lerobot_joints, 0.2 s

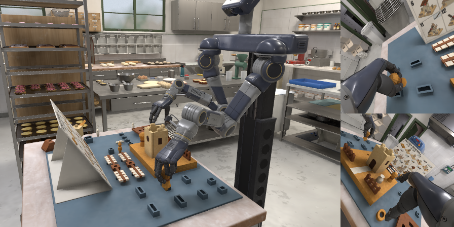R joints 56 -16 -33 128 32 -77 -48, 401 -175 1022, 28 13 -95, 86 41 31, 96, tips 15 -12 123, 23 106 124, 6 106 125, -10 40 66, -21 39 60. L joints -22 38 45 83 -20 -73 -12, 595 282 987, 0 0 -100, -97 -26 0, 15, tips 15 -31 124, 24 -59 125, 7 -62 125, -10 -41 58, -21 -41 52. Torso joints 706. Base. Camera 954 982 1448, -45 -85 -28, -88 47 1
{"right_j1.pos": 55.8, "right_j2.pos": -15.9, "right_j3.pos": -33.0, "right_j4.pos": 128.2, "right_j5.pos": 32.5, "right_j6.pos": -77.4, "right_j7.pos": -48.3, "right_grip.pos": 100, "right_thumb_x.pos": 15.1, "right_thumb_y.pos": -12.3, "right_thumb_z.pos": 123.0, "right_index_x.pos": 23.3, "right_index_y.pos": 105.6, "right_index_z.pos": 124.3, "right_middle_x.pos": 6.4, "right_middle_y.pos": 106.2, "right_middle_z.pos": 125.0, "right_ring_x.pos": -9.8, "right_ring_y.pos": 40.4, "right_ring_z.pos": 66.1, "right_little_x.pos": -21.5, "right_little_y.pos": 38.6, "right_little_z.pos": 60.3, "left_j1.pos": -21.6, "left_j2.pos": 37.5, "left_j3.pos": 45.3, "left_j4.pos": 83.0, "left_j5.pos": -19.7, "left_j6.pos": -72.6, "left_j7.pos": -11.7, "left_grip.pos": 15, "left_thumb_x.pos": 15.0, "left_thumb_y.pos": -31.1, "left_thumb_z.pos": 124.1, "left_index_x.pos": 24.1, "left_index_y.pos": -59.5, "left_index_z.pos": 125.2, "left_middle_x.pos": 6.7, "left_middle_y.pos": -62.2, "left_middle_z.pos": 125.1, "left_ring_x.pos": -9.6, "left_ring_y.pos": -40.7, "left_ring_z.pos": 57.7, "left_little_x.pos": -21.4, "left_little_y.pos": -40.7, "left_little_z.pos": 52.4, "t1.pos": 705.9, "forward.pos": 0.0, "left.pos": 0.0, "turn_left.pos": 0.0}

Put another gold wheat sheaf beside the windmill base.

{"right_j1.pos": 55.8, "right_j2.pos": -15.9, "right_j3.pos": -33.0, "right_j4.pos": 128.2, "right_j5.pos": 32.5, "right_j6.pos": -77.4, "right_j7.pos": -48.3, "right_grip.pos": 100, "right_thumb_x.pos": 14.9, "right_thumb_y.pos": -11.9, "right_thumb_z.pos": 123.1, "right_index_x.pos": 23.1, "right_index_y.pos": 105.6, "right_index_z.pos": 124.2, "right_middle_x.pos": 6.4, "right_middle_y.pos": 106.0, "right_middle_z.pos": 125.0, "right_ring_x.pos": -9.9, "right_ring_y.pos": 40.6, "right_ring_z.pos": 66.1, "right_little_x.pos": -21.3, "right_little_y.pos": 38.6, "right_little_z.pos": 60.1, "left_j1.pos": -29.8, "left_j2.pos": 33.7, "left_j3.pos": 44.3, "left_j4.pos": 89.3, "left_j5.pos": -21.9, "left_j6.pos": -75.8, "left_j7.pos": -4.3, "left_grip.pos": 0, "left_thumb_x.pos": 16.3, "left_thumb_y.pos": -47.4, "left_thumb_z.pos": 119.0, "left_index_x.pos": 22.1, "left_index_y.pos": -52.5, "left_index_z.pos": 122.2, "left_middle_x.pos": 5.8, "left_middle_y.pos": -52.2, "left_middle_z.pos": 121.2, "left_ring_x.pos": -9.7, "left_ring_y.pos": -41.0, "left_ring_z.pos": 57.1, "left_little_x.pos": -21.4, "left_little_y.pos": -41.7, "left_little_z.pos": 51.4, "t1.pos": 706.0, "forward.pos": -0.1, "left.pos": 0.0, "turn_left.pos": 0.0}
